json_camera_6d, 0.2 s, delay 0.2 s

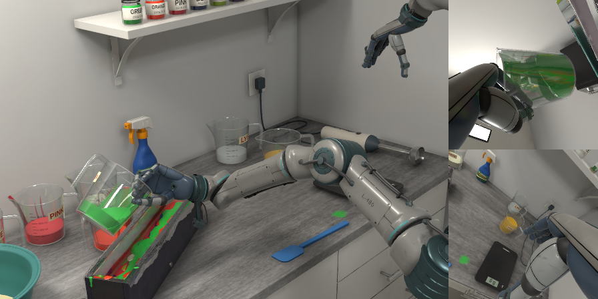R 397 -202 1595, 4 92 39, -65 -27 71, 93, tips 15 -10 122, 21 103 119, 4 105 123, -13 105 119, -28 101 98. L -185 107 1387, -47 26 -84, 82 48 -31, 0, tips 16 -40 121, 22 -52 120, 4 -55 122, -12 -59 118, -27 -56 107. Camera 854, -4 -92 -38
{"right": {"position": [0.397, -0.202, 1.595], "rotation": [-0.760, 0.278, -0.587, -0.649, -0.270, 0.712], "gripper": 0.093, "thumb": [0.015, -0.010, 0.122], "index": [0.021, 0.103, 0.119], "middle": [0.004, 0.105, 0.123], "ring": [-0.013, 0.105, 0.119], "little": [-0.028, 0.101, 0.098]}, "left": {"position": [-0.185, 0.107, 1.387], "rotation": [-0.324, 0.839, 0.438, 0.819, 0.480, -0.314], "gripper": 0.000, "thumb": [0.016, -0.040, 0.121], "index": [0.022, -0.052, 0.120], "middle": [0.004, -0.055, 0.122], "ring": [-0.012, -0.059, 0.118], "little": [-0.027, -0.056, 0.107]}}

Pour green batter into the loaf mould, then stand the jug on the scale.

{"right": {"position": [0.397, -0.202, 1.595], "rotation": [-0.760, 0.278, -0.588, -0.649, -0.270, 0.711], "gripper": 0.093, "thumb": [0.015, -0.010, 0.122], "index": [0.021, 0.103, 0.119], "middle": [0.004, 0.105, 0.123], "ring": [-0.013, 0.105, 0.119], "little": [-0.028, 0.101, 0.098]}, "left": {"position": [-0.185, 0.106, 1.387], "rotation": [-0.327, 0.837, 0.438, 0.818, 0.483, -0.312], "gripper": 0.000, "thumb": [0.020, -0.071, 0.103], "index": [0.021, -0.043, 0.117], "middle": [0.005, -0.045, 0.118], "ring": [-0.012, -0.057, 0.118], "little": [-0.026, -0.056, 0.107]}}
